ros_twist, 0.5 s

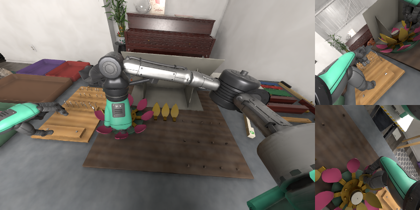R 428 -3 95, 45 2 -89, -89 12 -45, 0, tips 14 39 124, 25 50 126, 6 54 125, -10 43 56, -22 42 51. L 491 239 96, 33 -26 -91, -71 57 -42, 58, tips 15 -10 124, 24 -84 125, 6 -83 126, -10 -41 66, -21 -39 60. Base. Camera 172 -26 430, 67 -25 -70, -29 -95 6

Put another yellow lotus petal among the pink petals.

right_twist: {linear: {x: 0.000, y: 0.001, z: -0.008}, angular: {x: 0.00, y: 0.00, z: 0.00}}
right_gripper: {position: 0.000}
right_thumb: {thumb_x: 0.002, thumb_y: 0.000, thumb_z: -0.002}
right_index: {index_x: 0.000, index_y: 0.000, index_z: 0.000}
right_middle: {middle_x: 0.000, middle_y: -0.003, middle_z: -0.003}
right_ring: {ring_x: 0.000, ring_y: 0.000, ring_z: 0.000}
right_little: {little_x: 0.000, little_y: 0.000, little_z: 0.000}
left_twist: {linear: {x: 0.000, y: 0.000, z: 0.000}, angular: {x: 0.00, y: 0.00, z: 0.00}}
left_gripper: {position: 0.059}
left_thumb: {thumb_x: 0.000, thumb_y: 0.000, thumb_z: 0.000}
left_index: {index_x: 0.000, index_y: 0.000, index_z: 0.000}
left_middle: {middle_x: 0.000, middle_y: 0.000, middle_z: 0.000}
left_ring: {ring_x: 0.000, ring_y: 0.000, ring_z: 0.000}
left_little: {little_x: 0.000, little_y: 0.000, little_z: 0.000}
cmd_vel: {linear: {x: 0.000, y: 0.000}, angular: {z: 0.000}}
